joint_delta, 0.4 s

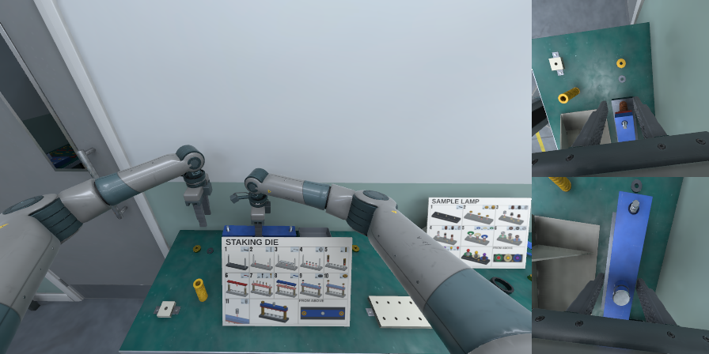R joints 75 9 -84 76 -105 90 -22, 654 23 944, 0 0 -100, 100 -2 0, 65. L joints 78 38 -76 92 80 -97 -37, 658 231 1028, 0 0 -100, 100 0 0, 51. Torso joints 807. Base. Camera 147 1 1552, 84 -1 -55, -1 -100 0

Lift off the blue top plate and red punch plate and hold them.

R483495490483488482491507 B500500500
